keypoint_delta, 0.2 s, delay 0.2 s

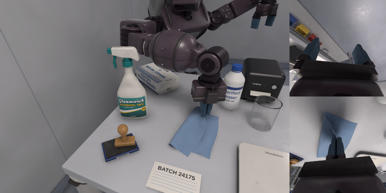R 180 367 458, -1 100 -1, 100 1 -4, 2. L 634 228 1002, 0 100 0, 94 0 35, 94. Camera 422, -4 55 84, 100 7 0

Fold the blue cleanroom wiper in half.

R512495514509501494515499513 L500500500
